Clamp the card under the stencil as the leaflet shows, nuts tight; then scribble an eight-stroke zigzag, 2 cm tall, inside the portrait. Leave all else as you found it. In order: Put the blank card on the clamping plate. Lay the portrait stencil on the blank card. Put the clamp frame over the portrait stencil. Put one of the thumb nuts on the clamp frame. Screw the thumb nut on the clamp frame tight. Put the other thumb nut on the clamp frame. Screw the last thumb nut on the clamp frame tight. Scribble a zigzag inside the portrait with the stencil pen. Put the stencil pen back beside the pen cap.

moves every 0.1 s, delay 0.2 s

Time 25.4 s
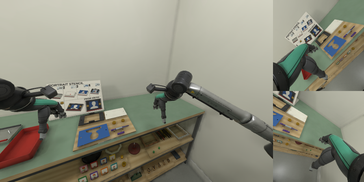C521 R531566351500600500484500599096t515488623i521606624m504606625r487607622l472604602e603552288 L420563325500600500516500401096t515512623i521394624m504394625r487393622l472396602e399581255 E491513

hold
E510503
E534509
E568518
E602527
E627534
E637537
E630535
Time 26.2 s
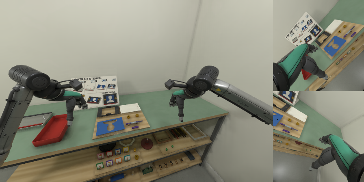C523 R546567346500600500498500600096t515488623i521606624m504606625r487607622l472604602e609552273 L432564335500600500502500400096t515512623i521394624m504394625r487393622l472396602e402582269 E511518

E606528
E570519
hold
hold
hold
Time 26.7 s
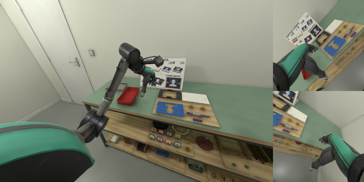C532 R611562295500600500558500581096t515488623i521606624m504606625r487607622l472604602e618548200 L513559355500600500442500419096t515512623i521394624m504394625r487393622l472396602e449577320 E540526

hold
hold
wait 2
R500505500e501503500 L500505500e500504501
R500514501e503510500 L501514501e499513503
R501524501499500501500e505519501 L501524501499500501500e498521506
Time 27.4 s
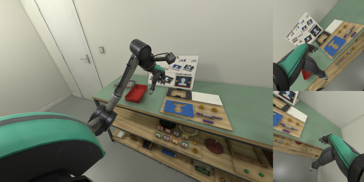C532 R616562286500600500565500576096t515488623i521606624m504606625r487607622l472604602e615548190 L524559354500600500435500424096t515512623i521394624m504394625r487393622l472396602e457577324 E541526

R501528501e506524501 L501528501e495524507
R501527500e505525500 L500527501e493523508
R500522499e505524501 L499522499e493520509
R499514499501500499500e506522503 L498514498501500499500e498517511
R499504498e504513503 L499504498e500509509
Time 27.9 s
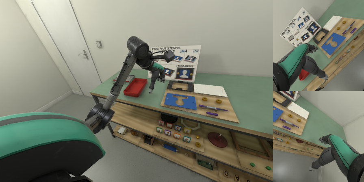C534 R612569279499600499565501576096t515488623i521606624m504606625r487607622l472604602e613551183 L519566346499600499435499424096t515512623i521394624m504394625r487393622l472396602e450580320 E541526

R499498499
hold
L499500499
hold
hold
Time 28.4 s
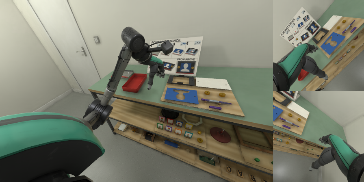C536 R605555278500600500564500577096t515488623i521606624m504606625r487607622l472604602e608541183 L512553345500600500436500423096t515512623i521394624m504394625r487393622l472396602e443569320 E541526

Lt500501500i500499500
Lt500506498i500493497m500496498r500499499
Lt500514493i500484491m500489494r500492496l500496497
Lt502520487i500478485m500481487r500484490l499489492
Lt502519486i500482486m500481486r500482487l499485488
